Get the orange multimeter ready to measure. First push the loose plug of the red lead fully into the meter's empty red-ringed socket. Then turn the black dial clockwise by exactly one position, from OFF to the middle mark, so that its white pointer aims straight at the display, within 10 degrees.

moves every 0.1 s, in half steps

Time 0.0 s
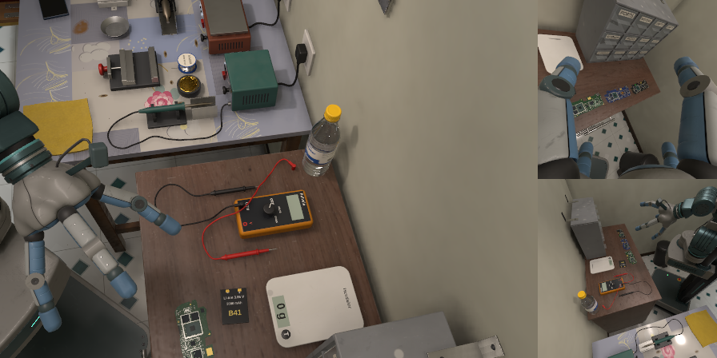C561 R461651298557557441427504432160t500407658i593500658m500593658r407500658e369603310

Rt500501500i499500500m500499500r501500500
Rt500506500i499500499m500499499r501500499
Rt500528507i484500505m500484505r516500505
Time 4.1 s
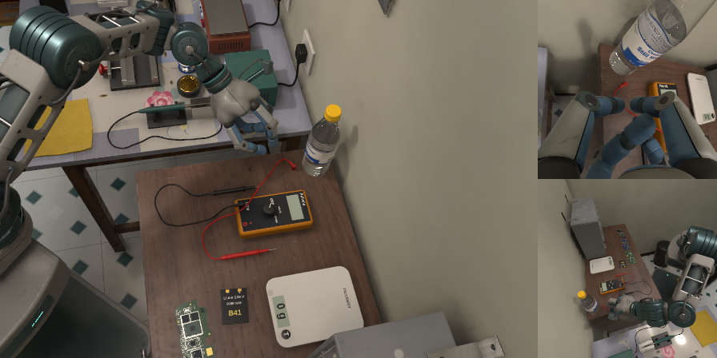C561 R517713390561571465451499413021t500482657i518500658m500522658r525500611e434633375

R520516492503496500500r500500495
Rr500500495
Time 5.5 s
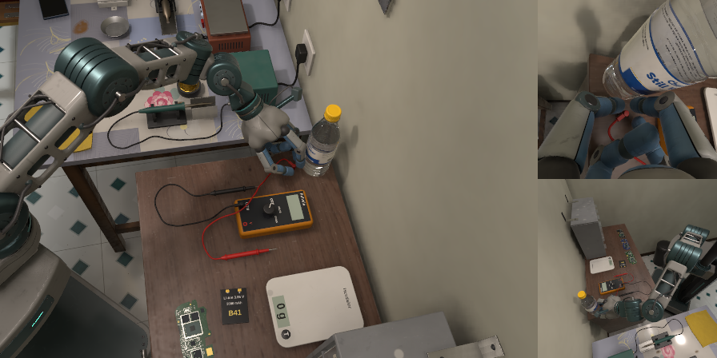C561 R532725384561572467453500412021t500482657i518500658m500522658r523500598e445644372

R499510501
R500508500
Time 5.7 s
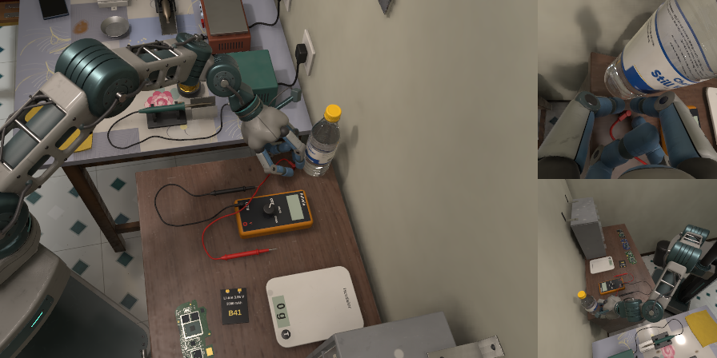C561 R532726385561572467453500412021t500482657i518500658m500522658r523500598e445645372

hold
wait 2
R500502497
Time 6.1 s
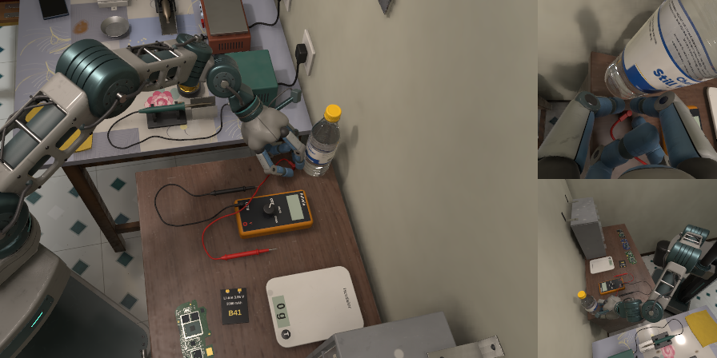C561 R532726385561572467453500412021t500482657i518500658m500522658r523500598e445645372

R500506497
hold
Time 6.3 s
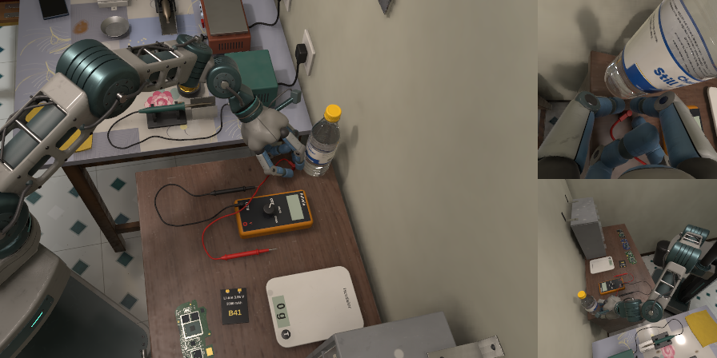C561 R532727384561572467453500412021t500482657i518500658m500522657r523500598e446646372

hold
R501504499t500500501
R501508499
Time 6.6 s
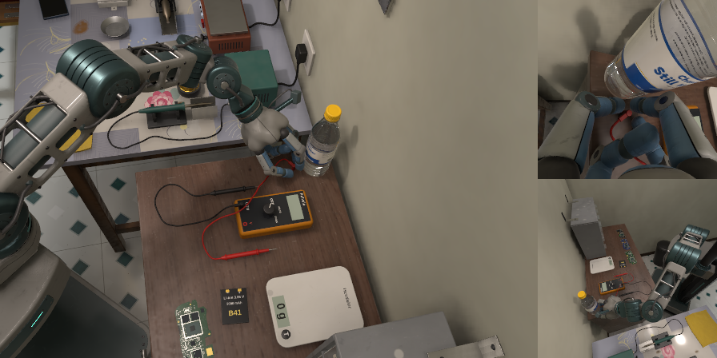C561 R532727384561572467453500412021t500482657i518500658m500522657r523500598e446646372

Rm500501501
hold
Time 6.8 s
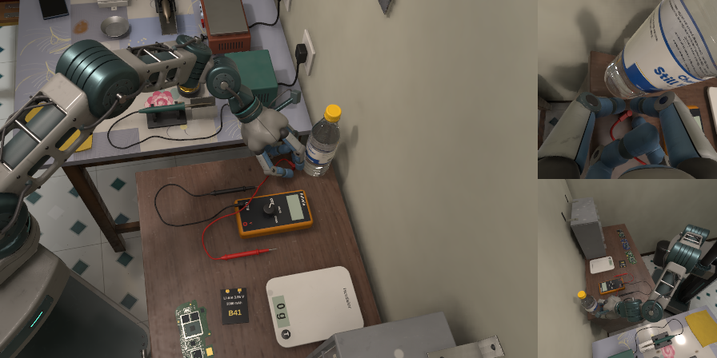C561 R532727384562572467453500412020t500483658i518500658m500522657r523500598e446646372

Rt500498501
Rm500500501
Rt500497500
R503504497
R503498497
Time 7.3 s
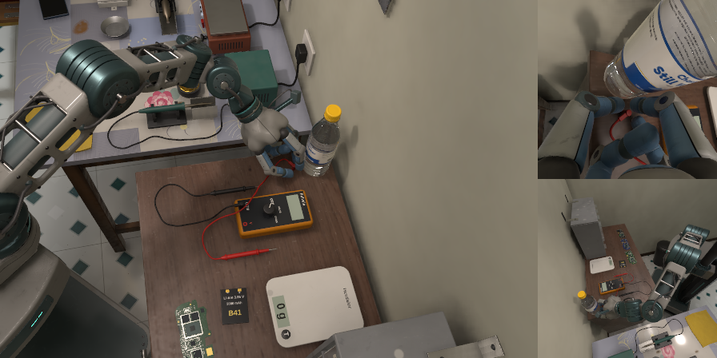C561 R532727384561572467453500412021t500481657i518500658m500521658r523500598e446646372

R503494497t500501500m500502500
hold
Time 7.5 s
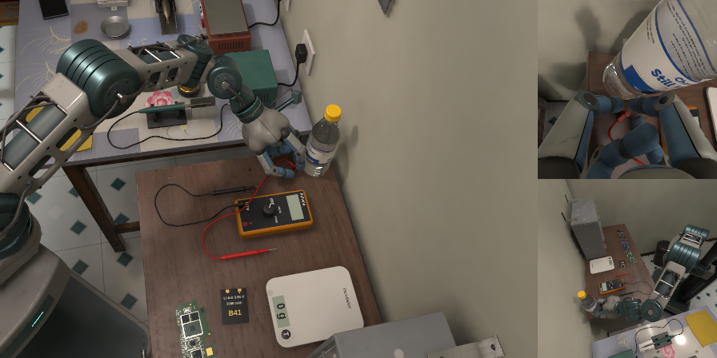C561 R533726384561572467453500412022t500481658i518500658m500522658r523500598e446645372

Rm500501499
hold
Rm500499500
Rt500505500m500496500
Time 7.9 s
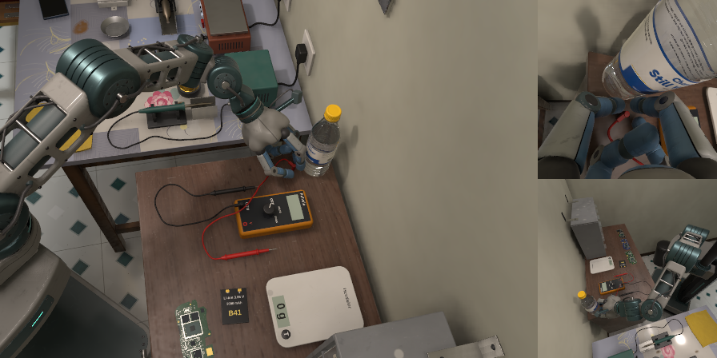C561 R533726384561572467453500412022t500482657i518500658m500523657r523500598e446645372

hold
Rt500505500
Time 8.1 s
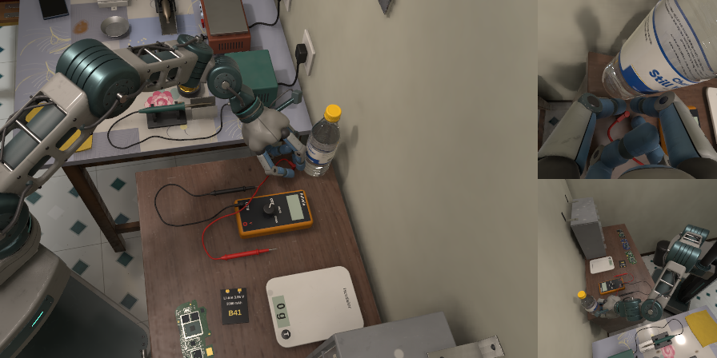C561 R533726384561572467453500412016t500486658i518500658m500520657r523500598e446645372

Rm500496500
hold
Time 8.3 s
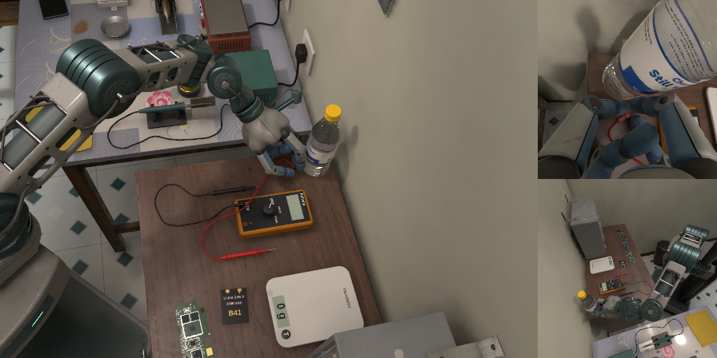C561 R533726384561572467453500412012t500488658i518500658m500519657r523500598e446645372

Rm500496500
Rm500496500
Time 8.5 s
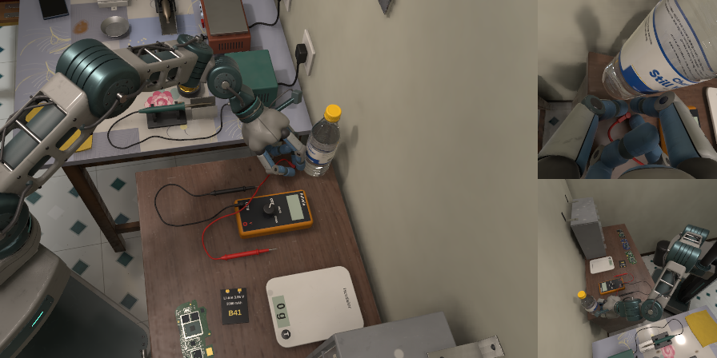C561 R533726384561572467453500412010t500488658i518500658m500517657r523500598e446645372

Rm500496500
Rm500496500
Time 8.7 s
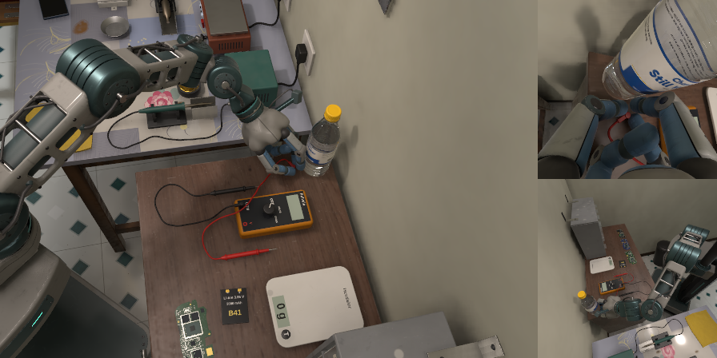C561 R533726384561572467453500412008t500488658i518500658m500515658r523500598e446645372

Rm500496500
Rt500501500
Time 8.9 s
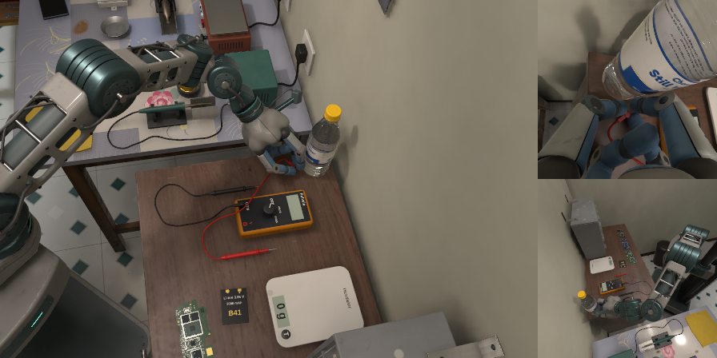C561 R533726384561572467453500412007t500488658i518500658m500513658r523500598e446645372

Rt500502500m500496500
Rt500503499m500495499
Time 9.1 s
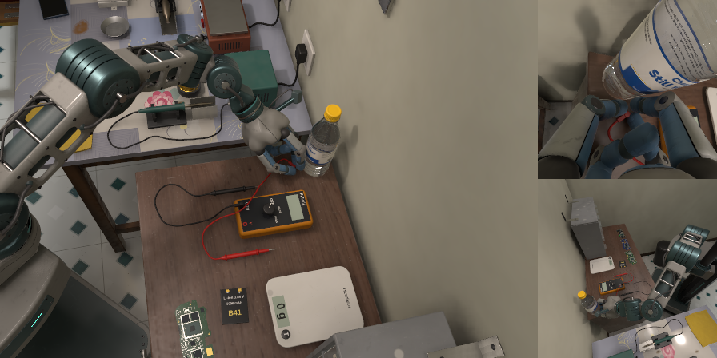C561 R533726384561572467453500412006t500487658i518500658m500513658r523500598e446645372

Rm500493498
R500496500t500504498m500492496
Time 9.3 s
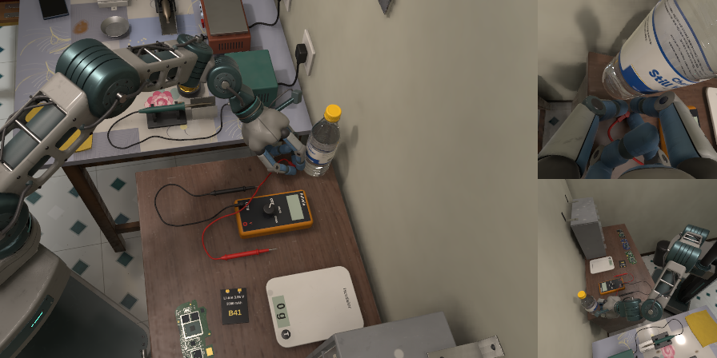C561 R533726384561572467453500412005t500488658i518500658m500512659r523500598e446645372

R497488503m500491496
R490476501500494500500
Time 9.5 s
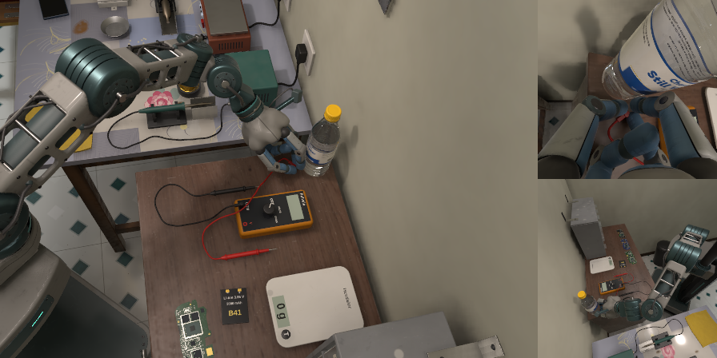C561 R533725384561572467453500412005t500488658i518500658m500511659r523500598e445644372

R479468498500480500500
R469462487500468500500
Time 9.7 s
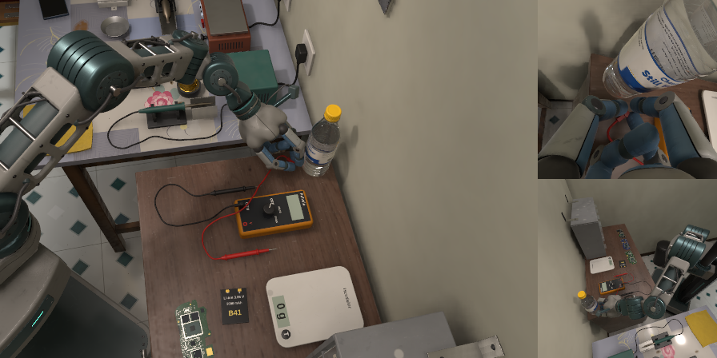C561 R531722384563572471458500409004t500488658i518500658m500511659r523500598e444637370

R459458476500464500500e462396456
R453458467500464500500
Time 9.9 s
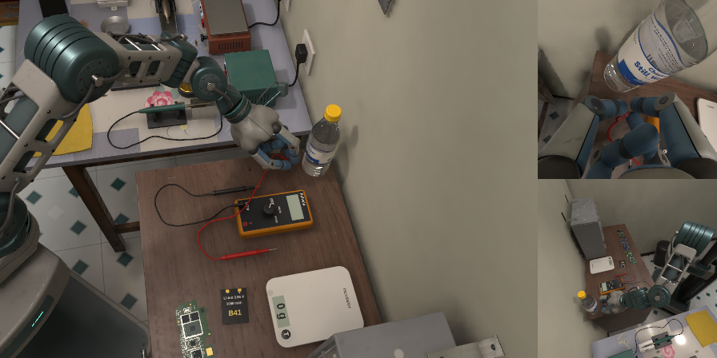C561 R527717382567571480471500404004t500488658i518500658m500511659r523500598e440626365

R451464458500464503500
R456472449500466503500
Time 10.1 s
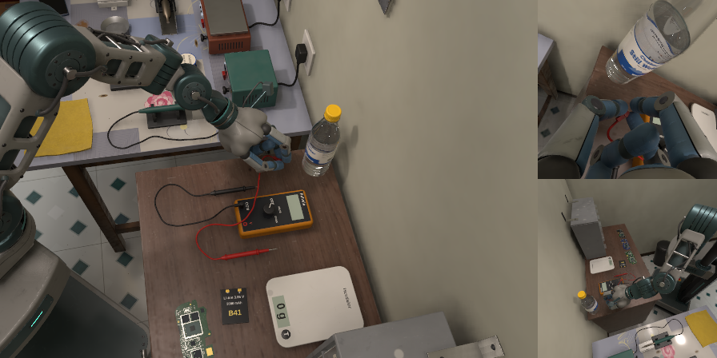C561 R522713379569571489484500401004t500488658i518500658m500511659r523500598e436617359

R460476442500466503500
R460480442499464501500
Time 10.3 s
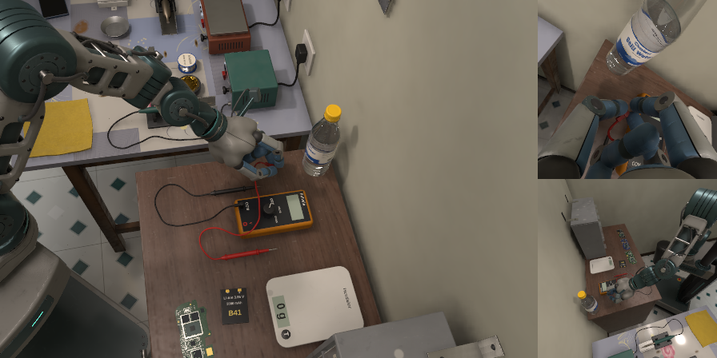C561 R519711375570571495493500400004t500488658i518500658m500511659r523500598e433610351

R462484437499464501500
R465488435499466501500
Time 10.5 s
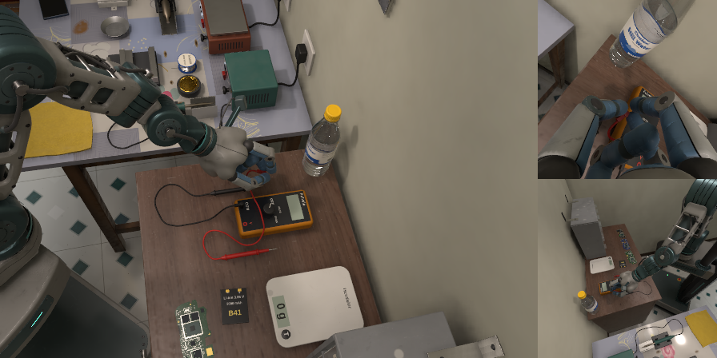C561 R513708367570571507510500400004t500488658i518500658m500511659r523500598e431605342

R466490433500466503500
R471492442501470501500
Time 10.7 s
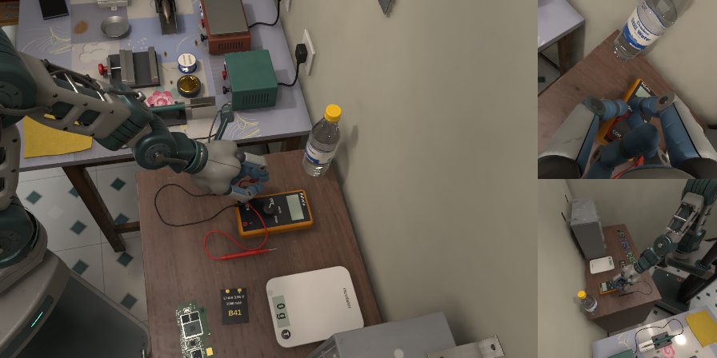C561 R509707361568572515522500402004t500488658i518500658m500511659r523500598e429601333

R483496458501478501500
R491502473500484503500e499494466
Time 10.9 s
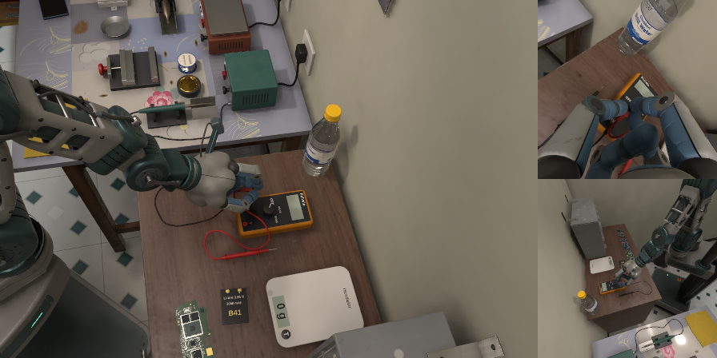C561 R507706357567571520528500404004t500488658i518500658m500511659r523500598e429599326

R493504477498488504500e491498490
R490500477499488501500e483500496
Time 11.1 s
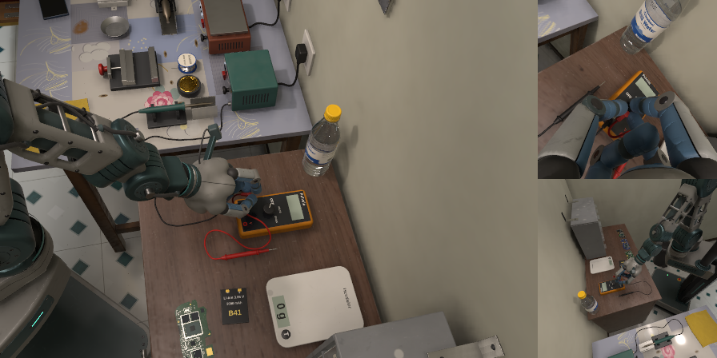C561 R506707354565572524534500406004t500488658i518500658m500511659r523500598e428599325

R490498477500488500500e488500492
R489500467500484500500e495502483
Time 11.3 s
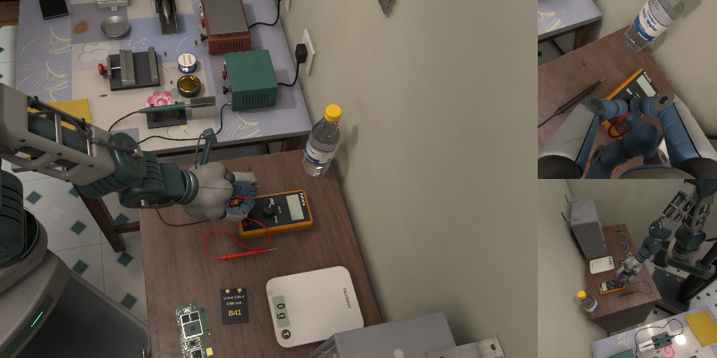C561 R505707352564572527538500408004t500488658i518500658m500511659r523500598e426599324

R485504454500478500500e503504470
R480506445500472500500e513506455
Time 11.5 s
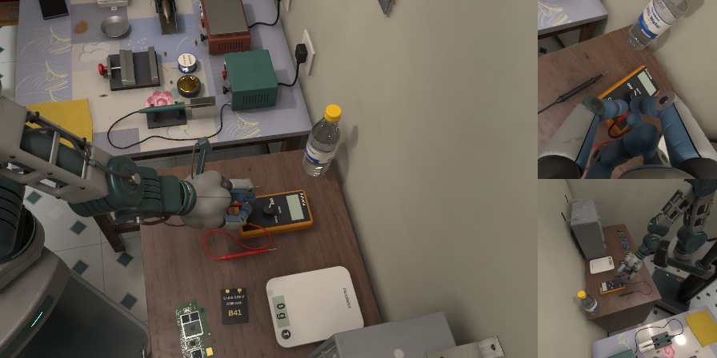C561 R503707348562572531545500411004t500488658i518500658m500511659r523500598e426599321

R484510441501468501500e531510442
R491514446501466501500e544516435
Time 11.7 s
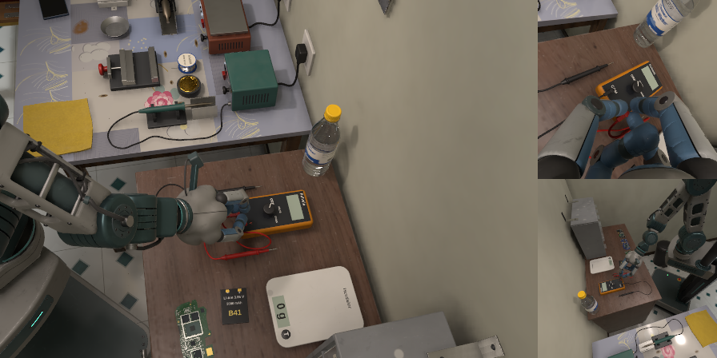C561 R501708342558572538555500416004t500488658i518500658m500511659r523500598e428600316

R499520460500470500500e548520443
R504522475500476500500e542522457
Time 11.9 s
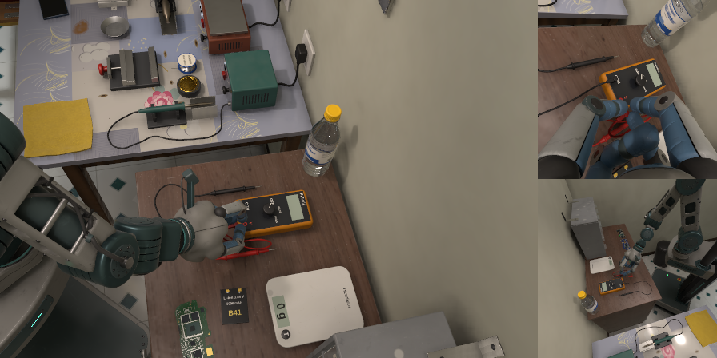C561 R501709339554572543562500422004t500488658i518500658m500511659r523500598e433602310

R505514487
hold
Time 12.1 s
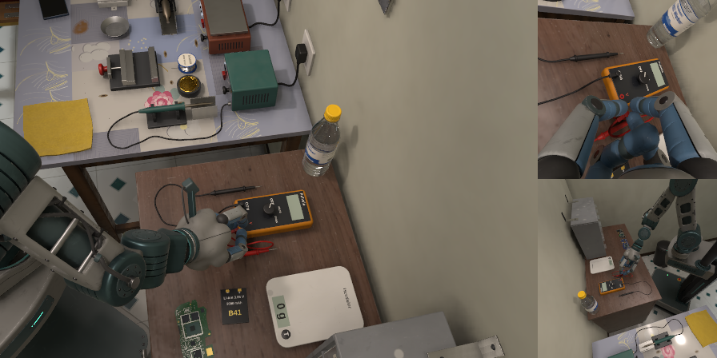C561 R501711337551572547568500427004t500488658i518500658m500511659r523500598e436603307

hold
hold
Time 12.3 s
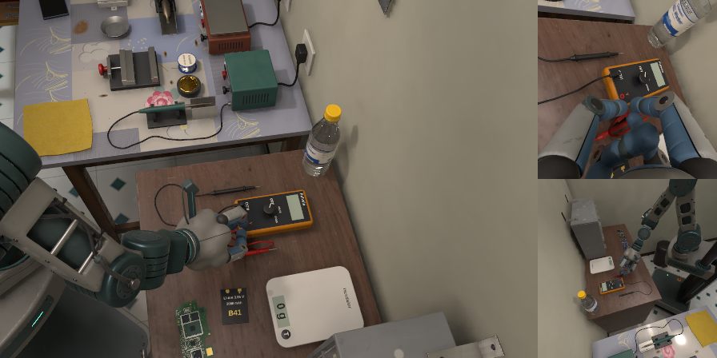C561 R501711337551572547568500427004t500488658i518500658m500511659r523500598e436603307

R501502501
R508504512
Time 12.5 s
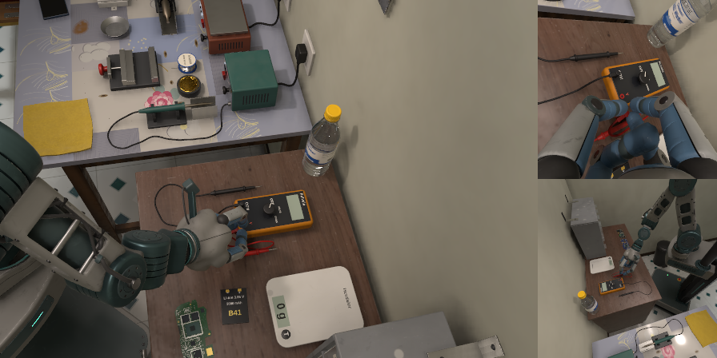C561 R501711337551572547568500427004t500488658i518500658m500511659r523500598e436603307

R515506525e506512519
R518510532e512516522
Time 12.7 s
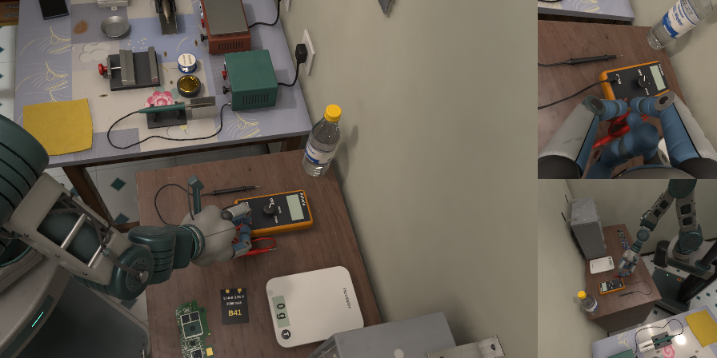C561 R503712340551572547568500427004t500488658i518500658m500511659r523500598e437604309

R517514530e515516519
R513518518
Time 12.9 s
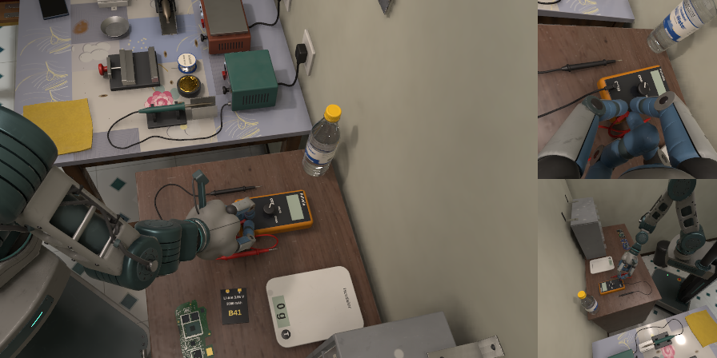C561 R505714342551572548568500427004t500488658i518500658m500511659r523500598e439606311

R507518507500500500500
R501512504
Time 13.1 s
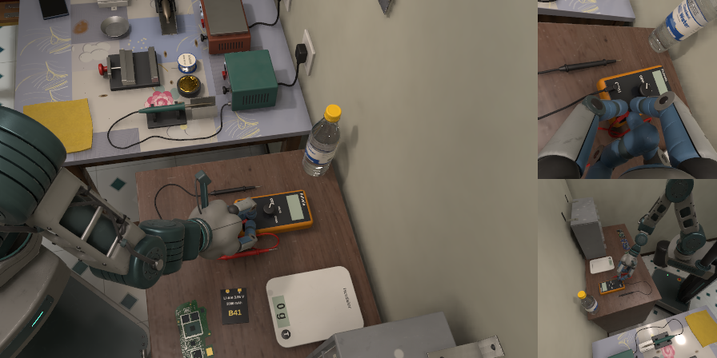C561 R506716343550572548568500427004t500488658i518500658m500511659r523500598e440607311

R500508500
R500506500
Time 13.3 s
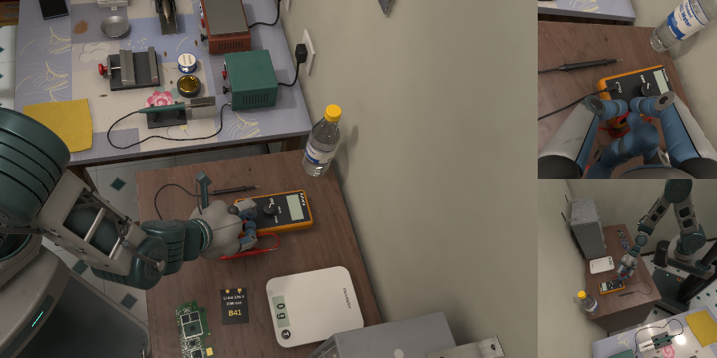C561 R506717343551572548568500427004t500488658i518500658m500511659r523500598e441608311

R500506500
R500508500
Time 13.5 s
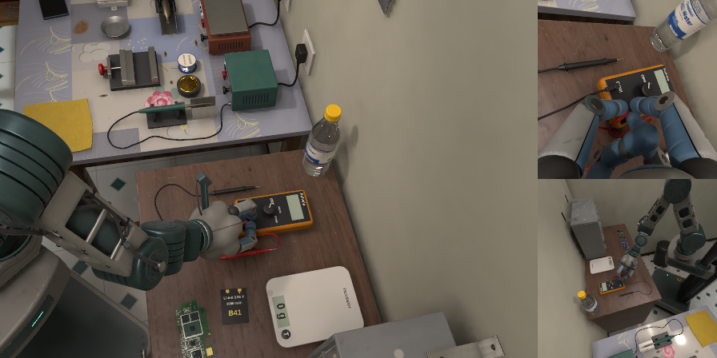C561 R506717343551572548568500427004t500488658i518500658m500511659r523500598e442608310

R499510499
R499510499
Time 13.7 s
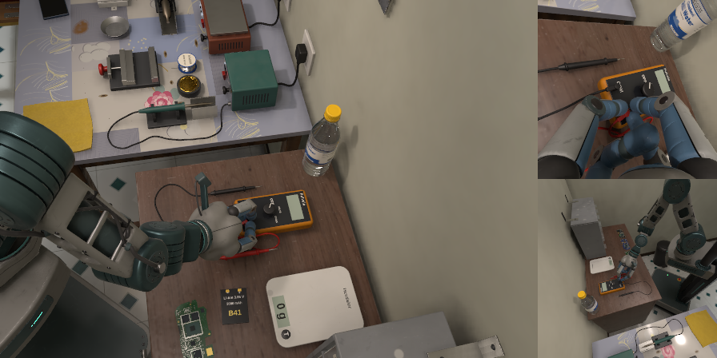C561 R506718344551572548568500427004t500488658i518500658m500511659r523500598e442609310

R499512499t500501499m500497498
R499512499t500502499
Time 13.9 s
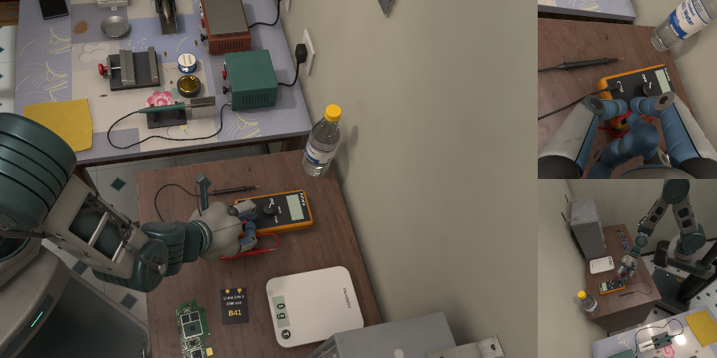C561 R506718344551572548568500427004t500487658i518500658m500511658r523500598e443609310

Rt500503498m500497498
R499510499t500504497m500495497
Rt500505497m500493496
Rt500507497m500492496
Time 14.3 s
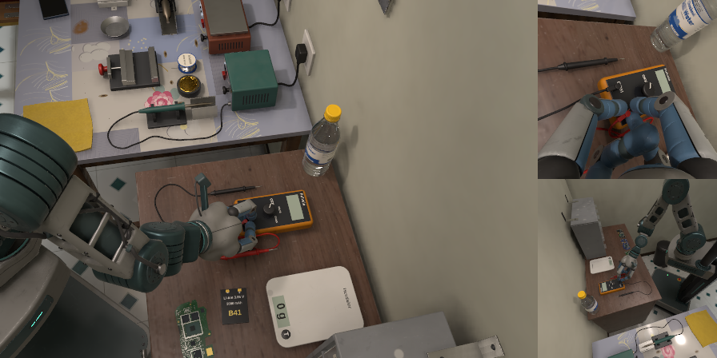C561 R506718344551571548568500427004t500487657i518500658m500510657r523500598e443609310

R499506499t500508498m500492496
R499502499t500507499
